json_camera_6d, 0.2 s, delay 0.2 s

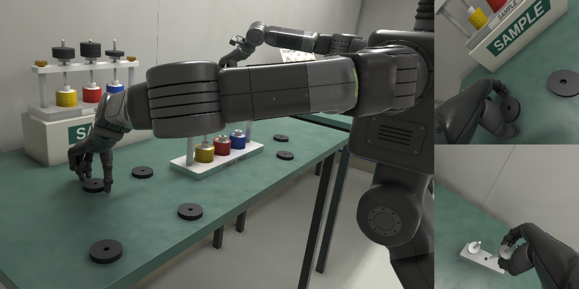R 37 -241 1390, -9 93 36, -73 -31 61, 25, tips 14 26 124, 24 65 125, 6 65 125, -10 41 57, -21 41 52. L -291 86 858, -9 94 34, 77 28 -57, 75, tips 15 -2 124, 24 -92 125, 6 -92 125, -10 -40 66, -21 -39 60. Base. Camera 1272, 9 -93 -35
{"right": {"position": [0.037, -0.241, 1.390], "rotation": [-0.679, 0.203, -0.705, -0.728, -0.306, 0.613], "gripper": 0.025, "thumb": [0.014, 0.026, 0.124], "index": [0.024, 0.065, 0.125], "middle": [0.006, 0.065, 0.125], "ring": [-0.010, 0.041, 0.057], "little": [-0.021, 0.041, 0.052]}, "left": {"position": [-0.291, 0.086, 0.858], "rotation": [0.627, -0.214, 0.749, 0.775, 0.278, -0.568], "gripper": 0.075, "thumb": [0.015, -0.002, 0.124], "index": [0.024, -0.092, 0.125], "middle": [0.006, -0.092, 0.125], "ring": [-0.010, -0.040, 0.066], "little": [-0.021, -0.039, 0.060]}, "base": [0.000, 0.000, 0.000]}

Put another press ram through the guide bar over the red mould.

{"right": {"position": [0.041, -0.308, 1.344], "rotation": [-0.600, 0.233, -0.765, -0.794, -0.284, 0.537], "gripper": 0.010, "thumb": [0.016, 0.041, 0.120], "index": [0.023, 0.056, 0.124], "middle": [0.006, 0.059, 0.123], "ring": [-0.011, 0.042, 0.056], "little": [-0.021, 0.042, 0.051]}, "left": {"position": [-0.291, 0.086, 0.858], "rotation": [0.627, -0.215, 0.749, 0.774, 0.278, -0.568], "gripper": 0.075, "thumb": [0.015, -0.002, 0.124], "index": [0.023, -0.092, 0.125], "middle": [0.006, -0.091, 0.125], "ring": [-0.010, -0.040, 0.066], "little": [-0.021, -0.039, 0.059]}, "base": [0.000, 0.000, 0.000]}
